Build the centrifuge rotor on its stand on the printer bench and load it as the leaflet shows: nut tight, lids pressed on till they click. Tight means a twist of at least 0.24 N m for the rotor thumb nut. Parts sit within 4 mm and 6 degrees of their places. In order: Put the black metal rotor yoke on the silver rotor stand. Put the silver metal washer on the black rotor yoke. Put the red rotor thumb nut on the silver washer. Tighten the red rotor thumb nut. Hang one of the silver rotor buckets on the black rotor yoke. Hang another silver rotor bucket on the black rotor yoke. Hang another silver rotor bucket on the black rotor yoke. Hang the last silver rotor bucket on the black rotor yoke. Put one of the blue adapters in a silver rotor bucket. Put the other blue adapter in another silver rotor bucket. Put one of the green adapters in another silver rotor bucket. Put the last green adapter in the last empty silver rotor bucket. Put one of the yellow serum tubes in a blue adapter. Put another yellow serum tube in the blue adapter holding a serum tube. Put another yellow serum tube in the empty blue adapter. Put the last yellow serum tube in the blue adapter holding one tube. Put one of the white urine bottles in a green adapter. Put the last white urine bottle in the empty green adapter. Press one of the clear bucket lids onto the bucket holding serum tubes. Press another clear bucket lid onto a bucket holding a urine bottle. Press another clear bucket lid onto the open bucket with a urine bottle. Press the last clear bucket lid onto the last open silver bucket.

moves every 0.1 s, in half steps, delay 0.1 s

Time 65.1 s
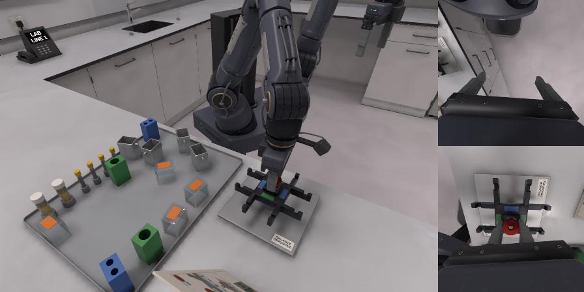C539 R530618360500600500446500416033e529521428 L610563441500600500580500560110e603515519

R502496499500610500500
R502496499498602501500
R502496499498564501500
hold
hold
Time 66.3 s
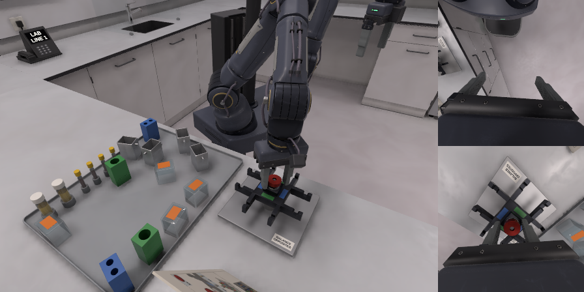C539 R531618360499600500402500480045e543527430 L610563441500600500580500560110e603515519

R497498504500476500500
R498498501500436500500
R498498501500408500500
R498498501500398500500
R498498501499396498500
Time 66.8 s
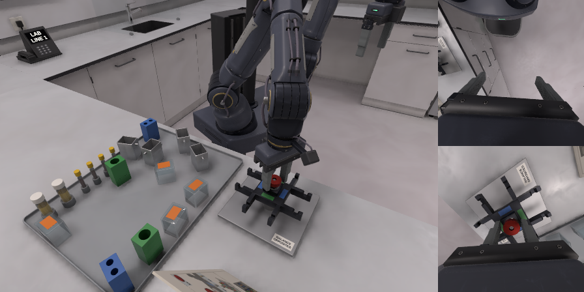C539 R531618360499600500425500434045e534522429 L610563442500600500580500560110e603515519

R499498503499396498500
R499498503500396500500
R498498501500398500500
R498500501500398500500
R499500503500396500500
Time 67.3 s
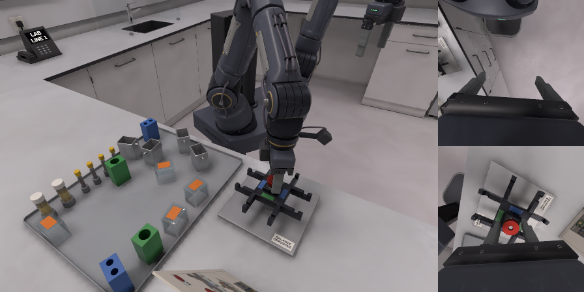C539 R530618360500600500504500400045e522519427 L610563442500600500580500560110e603515519

R499498503500394500500
R498498501500398500500
R498498501500400500500
R501498502500398500500
R499498503500398500500
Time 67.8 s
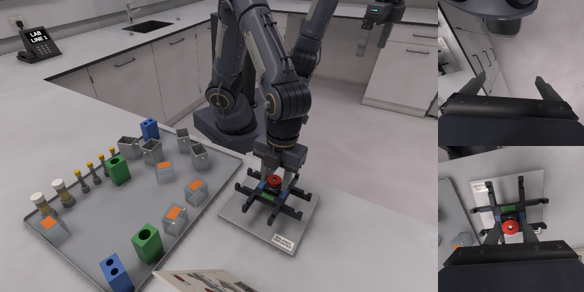C539 R530618360500600500590500456045e508517423 L610563441500600500580500560110e603515519

R499498503500398500500
R499498503500396500500
R499500503500396500500
R498500501500396500500e487504493
R498498501500398500500
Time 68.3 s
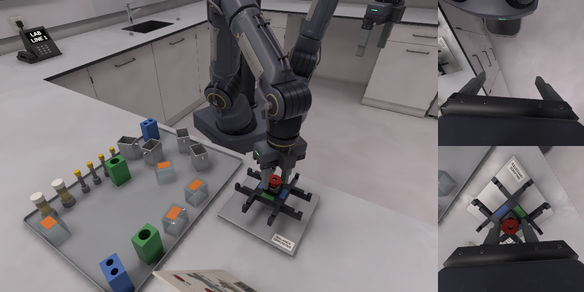C539 R531618360500600500591500542045e502518421 L610563441500600500580500560110e603515519

R501498502500398500500
R499498503500394500500
R499498503500396500500
R499498503500396500500
R499500503500398500500
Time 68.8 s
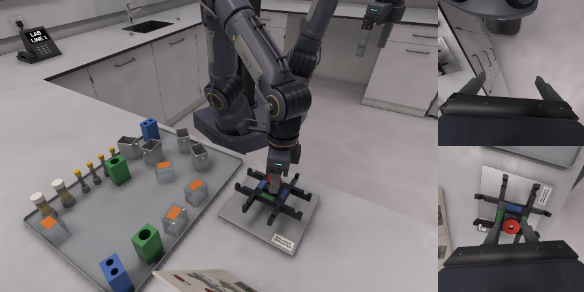C539 R531618360500600500516500599045e498519419 L610563441500600500580500560110e603515519

R499500503500396500500
R499498503500396500500
R499498503500394500500
R498498501500418500500
R500500500500460500500
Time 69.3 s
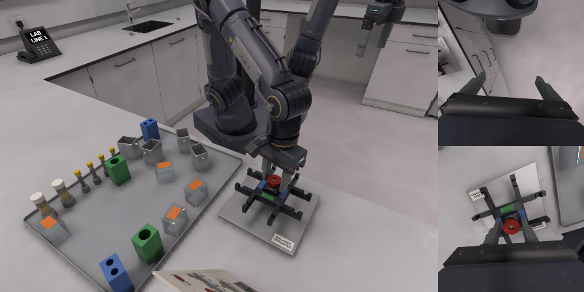C539 R531618360500600501427499569045e495520417 L610563441500600500580500560110e603515519

hold
hold
R499498503499502498495
hold
R499498503500500500495
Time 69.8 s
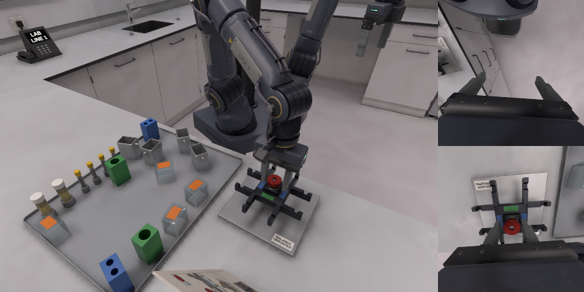C539 R531618360500600500416500555045e494520417 L610563441500600500580500560110e603515519

hold
R499498503500500500495
hold
R499498503500500500495
hold
hold
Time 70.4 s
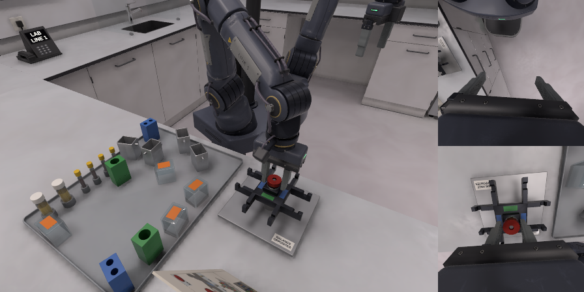C539 R531618360500600501416499555037e494520417 L610563441500600500580500560110e603515519

R500500500500500500495
hold
hold
R501498502
hold
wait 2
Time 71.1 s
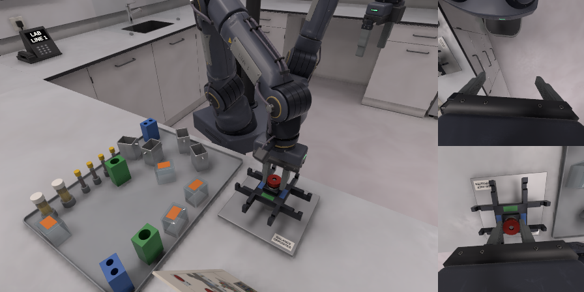C539 R531618360500600501416499555035e494520417 L610563441500600500580500560110e603515519

R502498499497500499495
hold
R500498500499524498495
R503498501499566498504e513496507
R503498501500596500500
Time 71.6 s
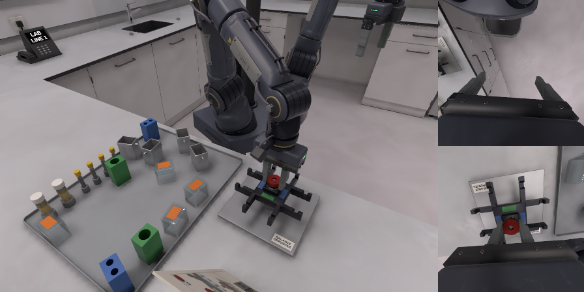C539 R530618360500600501425499566033e494520417 L610563441500600500580500560110e603515519

R503498501500606500500
R503498501498610501500
R501498502498606501500
R501498502500608500500
R500498500500608500500
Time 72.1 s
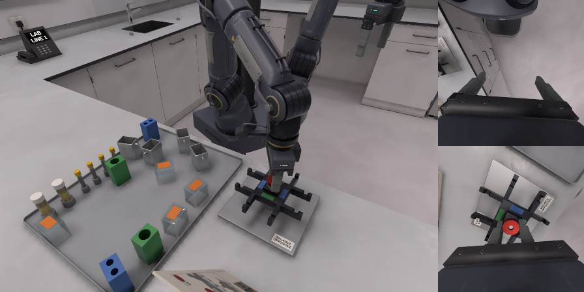C539 R530618360500600501523499597033e499519419 L610563441500600500580500560110e603515519

R502498499498610501500
R502496499498610501500
R503496501498610501500e524496510
R501496502498608501500
R501496502498608501500
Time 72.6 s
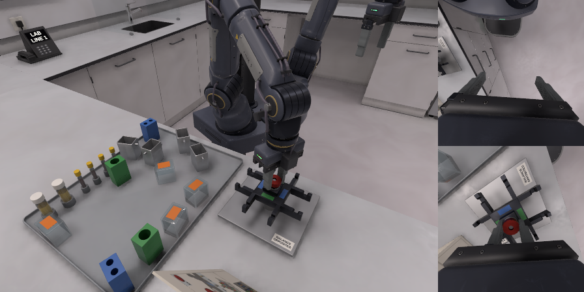C539 R530618360500600501591499542033e502518420 L610563441500600500580500560110e603515519

R501496502498610501500
R501496502498608501500e534498511
R501496502500608500500
R501496502500608500500
R501496502500606500500
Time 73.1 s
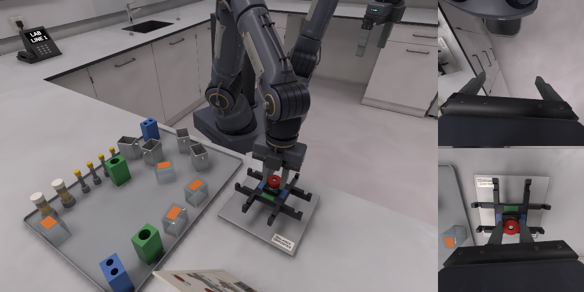C539 R530618360500600500584500446033e509518423 L610563441500600500580500560110e603515519

R501496502500608500500
R501496502500606500500
R501496502500606500500e553508514
R501496502500608500500
R501496502500606500500
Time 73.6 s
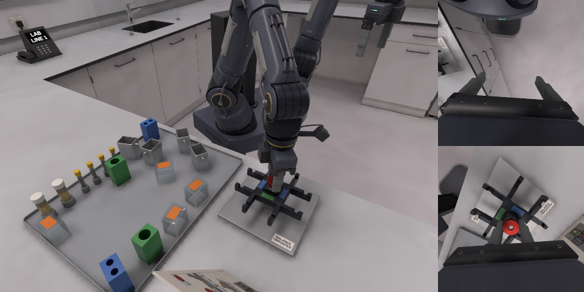C539 R530618360500600500488500401033e523519427 L610563441500600500580500560110e603515519

R501496502500606500500
R501496502500608500500
R501496502500606500500
R500496500500606500500
R500496500500606500500
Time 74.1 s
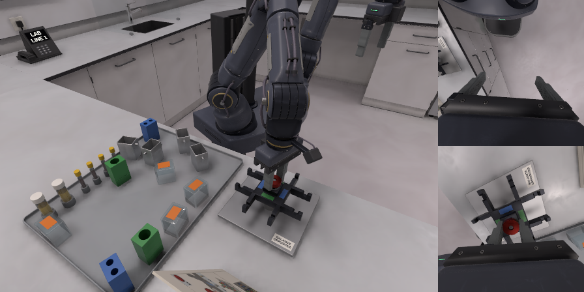C539 R530618360500600500410500457033e539525430 L610563441500600500580500560110e603515519

R500496500500582500500e557534503
R502494499500540500500
hold
hold
hold
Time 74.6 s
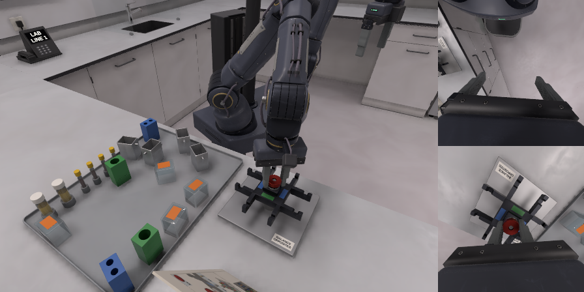C539 R530618360500600500400500493033e546529431 L610563442500600500580500560110e603515519

R500494500500498500514
R500494500500498500512
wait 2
R497500504
hold
R499500503500476500500
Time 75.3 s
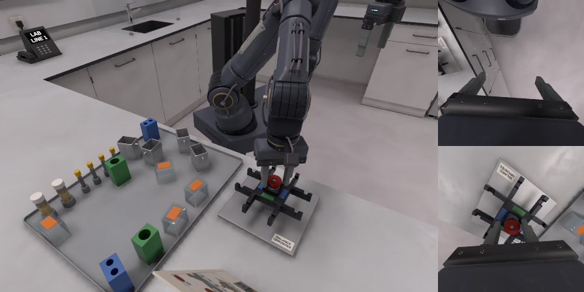C539 R531618360500600500400500492045e546529431 L610563442500600500580500560110e603515519

R498500501500436500500
R498500501500406500500
R498498501500398500500
R499498503500398500500
R498498501500396500500
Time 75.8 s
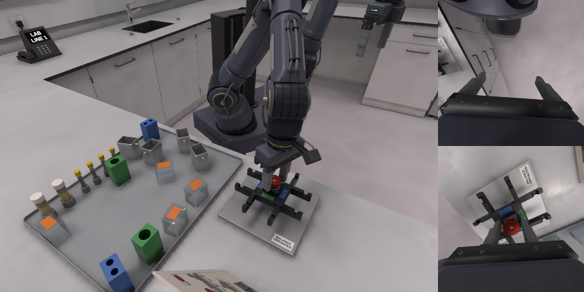C539 R531618360499600500422500437045e537524430 L610563442500600500580500560110e603515519

R498498501500396500500
R499498503500398500500
R499498503500396500500
R499498503500396500500
R498498501500396500500
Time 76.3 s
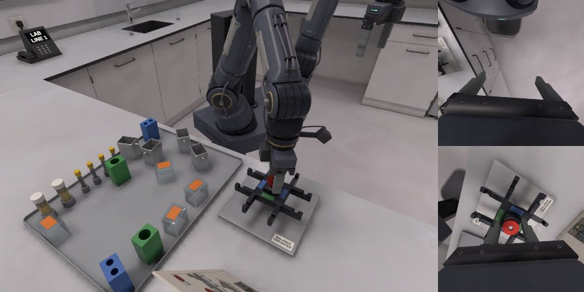C539 R530618360500600500510500401045e522519427 L610563442500600500580500560110e603515519

R498500501500398500500
R499500503500398500500
R499498503500396500500
R498498501500396500500
R498498501500396500500
